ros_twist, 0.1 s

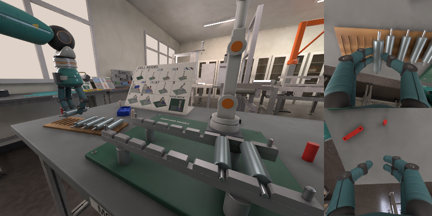R 301 -402 192, 0 0 -100, 86 -51 0, 24, tips 0 -21 145, 12 20 146, -12 19 146. L 589 305 50, 0 -1 -100, -28 -96 1, 15, tips 0 16 144, 12 -16 146, -12 -16 146. Base. Head -2 15. Camera 191 -3 162, 97 -3 -26, -3 -100 0

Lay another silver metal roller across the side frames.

right_twist: {linear: {x: 0.000, y: 0.000, z: 0.000}, angular: {x: 0.00, y: 0.00, z: 0.00}}
right_gripper: {position: 0.024}
right_thumb: {thumb_x: 0.000, thumb_y: 0.000, thumb_z: 0.000}
right_index: {index_x: 0.000, index_y: 0.000, index_z: 0.000}
right_middle: {middle_x: 0.000, middle_y: 0.000, middle_z: 0.000}
left_twist: {linear: {x: -0.087, y: -0.139, z: 0.153}, angular: {x: -0.11, y: 0.06, z: -0.15}}
left_gripper: {position: 0.001}
left_thumb: {thumb_x: 0.000, thumb_y: 0.000, thumb_z: 0.000}
left_index: {index_x: 0.000, index_y: 0.000, index_z: 0.000}
left_middle: {middle_x: 0.000, middle_y: 0.000, middle_z: 0.000}
cmd_vel: {linear: {x: 0.000, y: 0.000}, angular: {z: 0.00}}
head: {pan: 0.00, tilt: 0.00}
